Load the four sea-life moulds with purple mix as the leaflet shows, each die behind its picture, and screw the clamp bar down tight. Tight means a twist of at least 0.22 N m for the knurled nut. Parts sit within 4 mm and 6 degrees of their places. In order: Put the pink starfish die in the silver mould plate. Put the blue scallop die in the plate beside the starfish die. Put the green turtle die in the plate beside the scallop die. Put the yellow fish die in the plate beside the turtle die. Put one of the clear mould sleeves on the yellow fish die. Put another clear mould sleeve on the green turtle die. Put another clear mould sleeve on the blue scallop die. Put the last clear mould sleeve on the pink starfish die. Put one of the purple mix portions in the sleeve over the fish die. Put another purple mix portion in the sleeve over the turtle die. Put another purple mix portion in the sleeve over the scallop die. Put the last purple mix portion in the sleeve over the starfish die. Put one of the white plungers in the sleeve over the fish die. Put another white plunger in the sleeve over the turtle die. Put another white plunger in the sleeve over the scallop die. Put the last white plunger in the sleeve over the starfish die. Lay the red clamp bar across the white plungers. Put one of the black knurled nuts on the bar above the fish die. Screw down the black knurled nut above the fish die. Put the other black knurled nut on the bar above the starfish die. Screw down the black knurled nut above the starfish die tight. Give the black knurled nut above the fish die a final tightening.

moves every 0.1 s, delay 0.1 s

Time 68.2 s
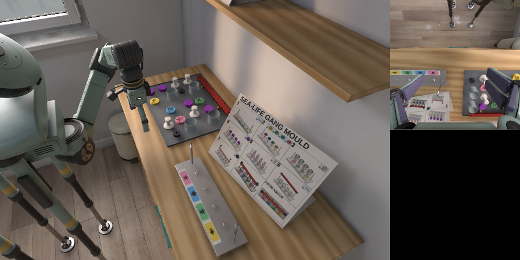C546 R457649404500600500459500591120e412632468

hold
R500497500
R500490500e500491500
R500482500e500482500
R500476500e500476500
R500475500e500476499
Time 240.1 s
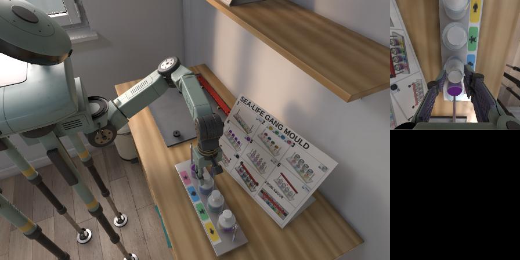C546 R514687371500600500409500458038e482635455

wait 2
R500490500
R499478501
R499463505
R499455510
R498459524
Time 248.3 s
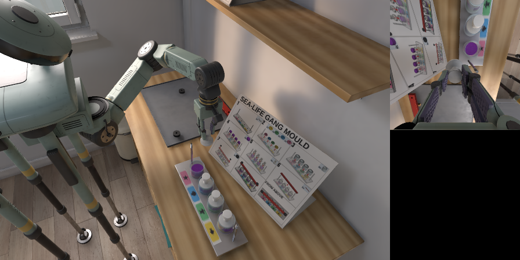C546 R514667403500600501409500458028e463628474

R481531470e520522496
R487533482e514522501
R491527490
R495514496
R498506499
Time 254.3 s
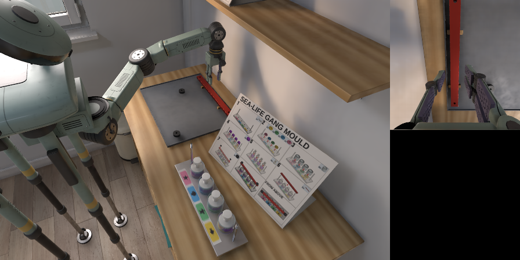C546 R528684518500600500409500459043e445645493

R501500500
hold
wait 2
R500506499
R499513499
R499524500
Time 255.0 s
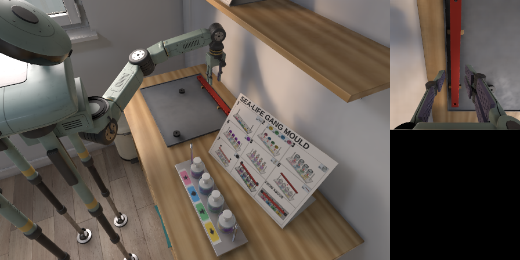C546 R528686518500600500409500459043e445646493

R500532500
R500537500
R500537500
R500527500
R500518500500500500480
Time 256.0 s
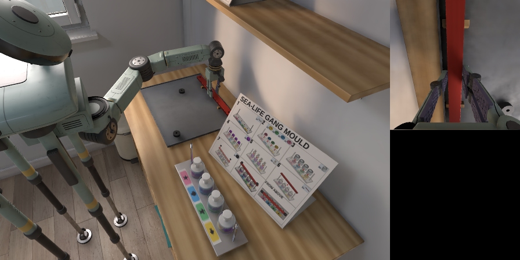C546 R528706518500600500409500459030e442656496

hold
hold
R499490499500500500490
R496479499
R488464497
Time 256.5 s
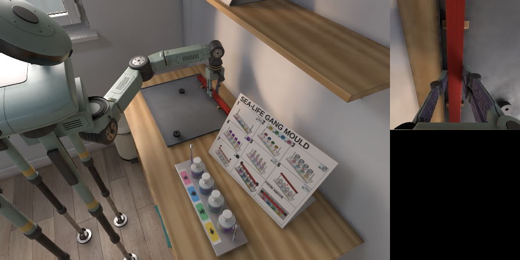C546 R528704518500600500409500459030e442655496

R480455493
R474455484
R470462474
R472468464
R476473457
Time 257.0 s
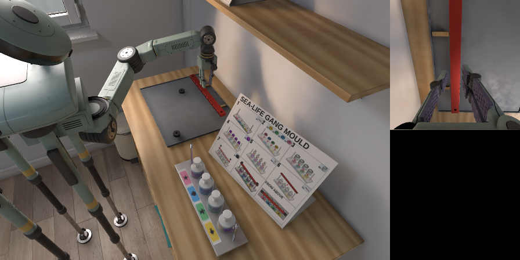C546 R516683510501600501409501459031e431645497

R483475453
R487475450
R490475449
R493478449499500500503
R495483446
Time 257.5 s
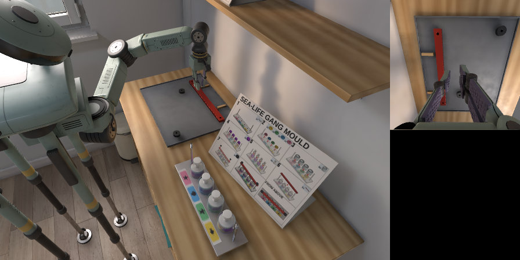C546 R509670485500600501409501459020e423637496

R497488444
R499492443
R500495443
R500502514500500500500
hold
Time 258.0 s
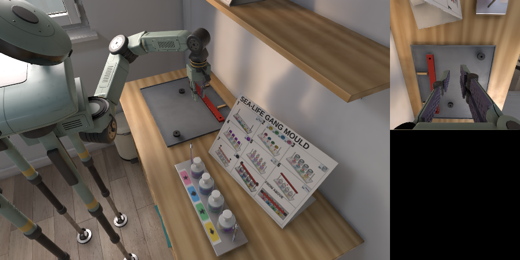C546 R508665457501600502409501460023e428630492

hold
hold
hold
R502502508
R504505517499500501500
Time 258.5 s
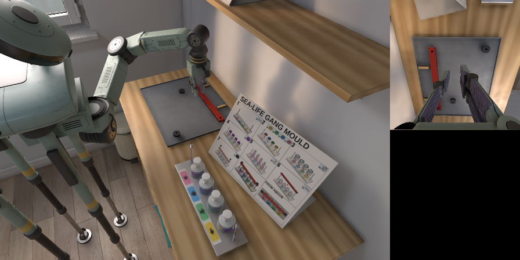C546 R508666468501600501409501459023e425632493

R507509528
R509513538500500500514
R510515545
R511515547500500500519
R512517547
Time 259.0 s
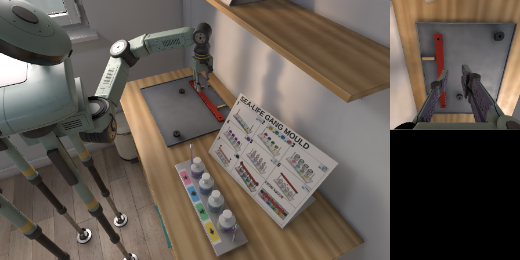C546 R512671486500600500409500459033e426637495

R511519544
R509523540501499499500
R508525534
R506523525
R504519517
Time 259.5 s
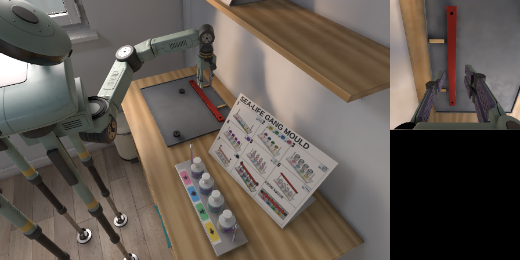C546 R517683507500600500409500458043e430644497

R503511509
R501506504
hold
hold
hold
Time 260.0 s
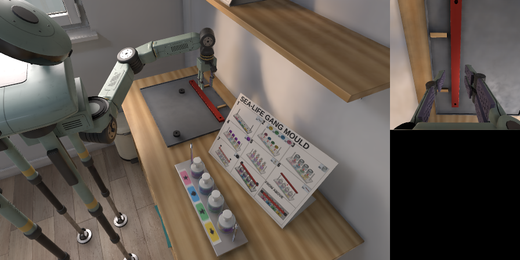C546 R518687510500600500409500458043e430647498

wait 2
R499506501
R498513501
R498524501
R499532501
R499537500
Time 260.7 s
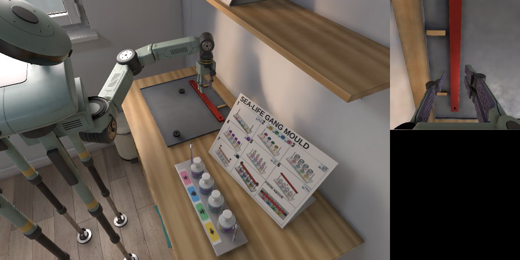C546 R517694511500600500409501458042e429649499

R500536500
R500528500
R500519500500500500479
R500509501
R501503501
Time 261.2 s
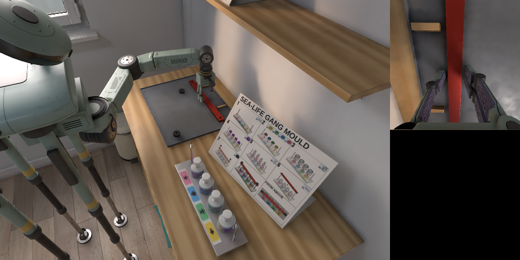C546 R517708511500600500409500458041e427657500

hold
hold
hold
hold
hold
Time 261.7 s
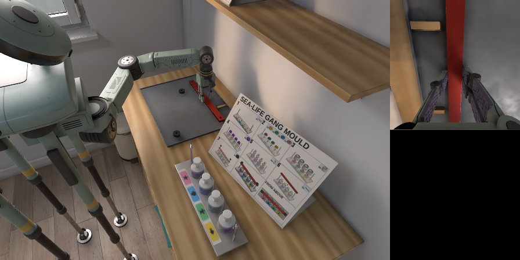C546 R517709511500600500409500458030e428657500

R498491498
R495481495
R488468488
R482459480
R478462469
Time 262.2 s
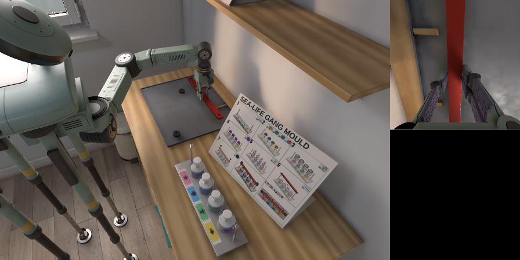C546 R514700507501600500409501458030e425654500

R477469461
R479475456
R483476452
R488478450499501501500
R491480448
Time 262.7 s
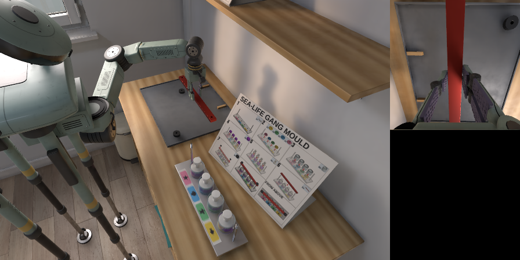C546 R504685486501600501409501458030e416645499

R494481446
R496483445
R499486445
R501488445
R502488445
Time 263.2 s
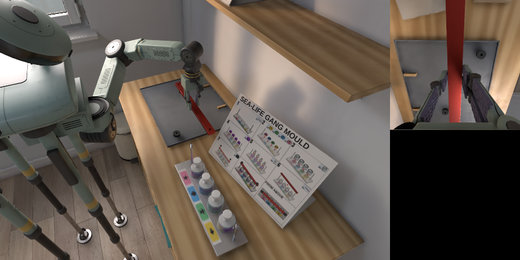C546 R501677458500600501409500458030e420637496

R503489444
R505489444
R507489444e539494486
R508488445e542497484
R508489446e544499481
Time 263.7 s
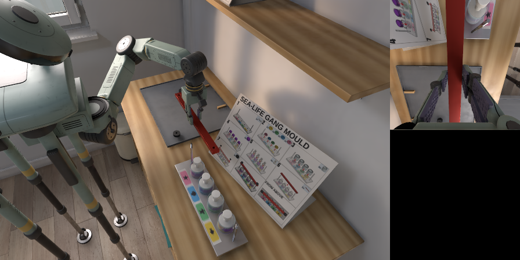C546 R504672429500600501409500459030e436629489

R509488445e546499477
R509489446
R510490447e541495470
R511489446e544500466
R511489447
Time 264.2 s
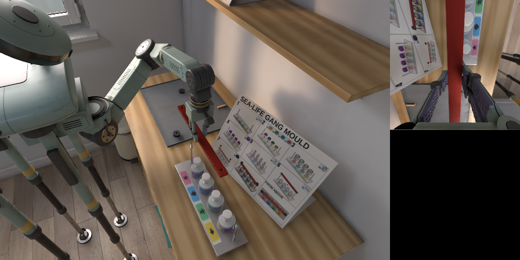C546 R508667401500600501409500459030e459627476

R512489446e537498460
R512490446e537502457
R512495447e532502457
R512505452499501499500
R511514458
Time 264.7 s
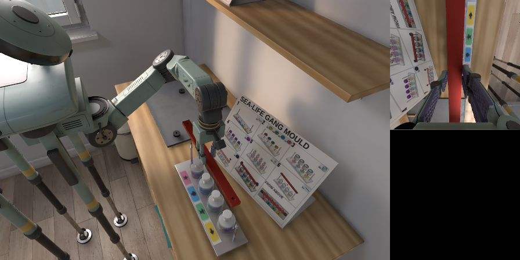C546 R515663373499600501409500459030e479627454

R507520472
R504520484
R502513494
R501506498
hold
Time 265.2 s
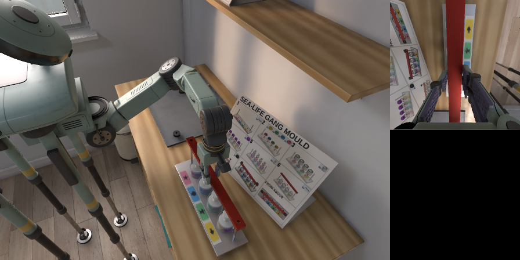C546 R518672362500600500409500459030e485629444

hold
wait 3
R499499501
R499500501
R499501501
R500503501
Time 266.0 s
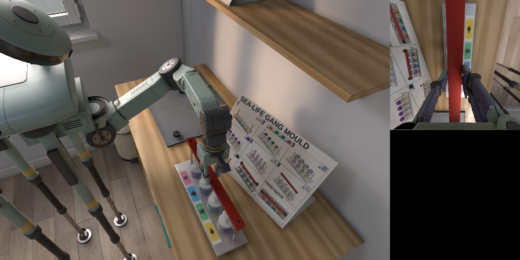C546 R518673362500600500409500459030e485630445

R500504500
R500504500
R500504500
R500504500
R499504500
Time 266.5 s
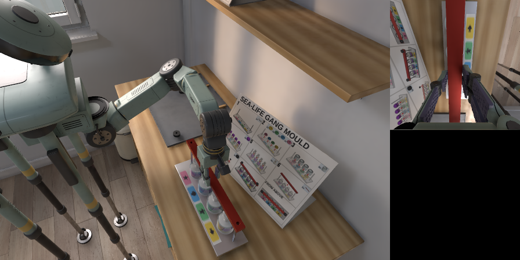C546 R518676363500600500409500459030e486631445

R499504500
R500504500
R500504500
R500504500
R500504500
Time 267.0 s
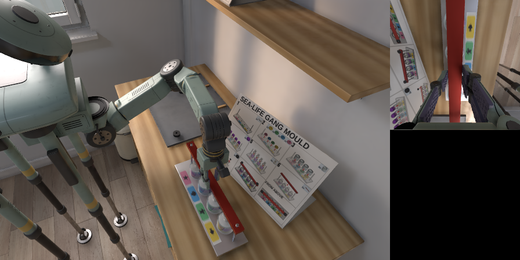C546 R518679362500600500409500459030e486632446

R500504500
R500504500
R500504500
R499504500
R499504500
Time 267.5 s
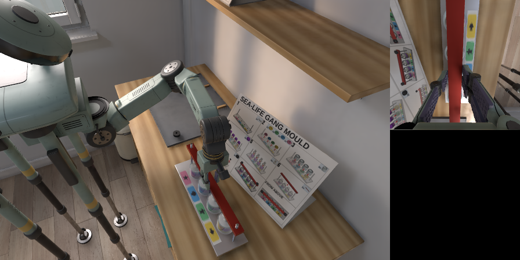C546 R518681362500600500409500459030e486633446

R500503500
R501503500500500500500
hold
hold
R500499500
hold
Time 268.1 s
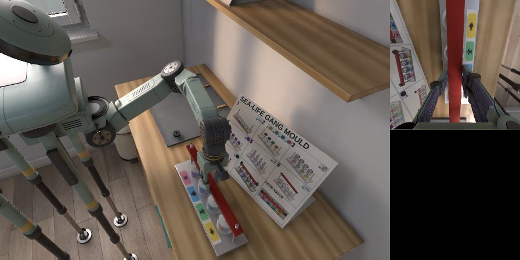C546 R517682362500600500409500459030e487634446

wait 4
R500500500
R500501500
hold
hold
R500502500
hold
R501502500
R500502500
R499502500
hold
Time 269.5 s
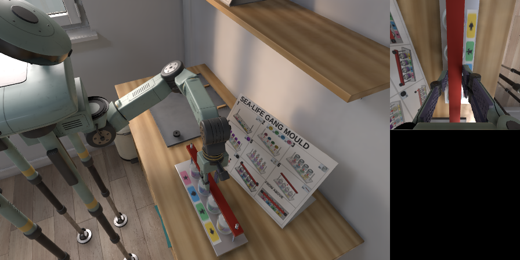C546 R517682362500600500409500459030e487634446

R500501501
R501501502
R501502501
R502502500
hold
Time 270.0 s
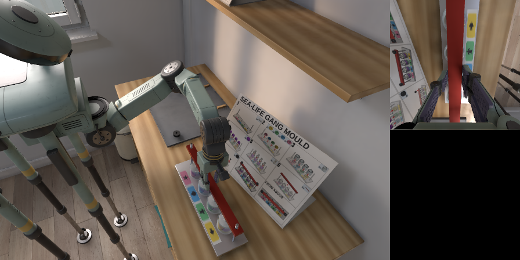C546 R518682362500600500409500459030e487634447

R501501499
hold
R500502498
hold
R499502498
R498501499
